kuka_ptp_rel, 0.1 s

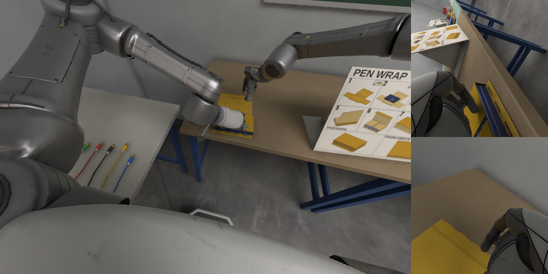R joints 99 42 -107 81 -93 35 -122, 698 -33 60, -10 15 -98, 98 21 -7, 28, tips 15 20 122, 17 81 123, 7 47 81, -11 44 72. L joints 92 47 -97 125 -149 42 -148, 524 1 36, 58 2 -82, -6 100 -2, 35, tips 14 -16 125, 16 -87 127, 7 -47 81, -11 -44 72. Torso joints 673. Base. Camera 125 17 510, 55 13 -83, 23 -97 0

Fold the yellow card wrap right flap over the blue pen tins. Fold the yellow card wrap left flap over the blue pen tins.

R: PTP_REL {A1 -0.71, A2 -2.58, A3 -0.24, A4 -4.17, A5 0.48, A6 1.45, A7 -2.60}
R: GRIP(27.0)
L: PTP_REL {A1 0.01, A2 -0.04, A3 0.02, A4 0.02, A5 0.01, A6 0.06, A7 0.01}
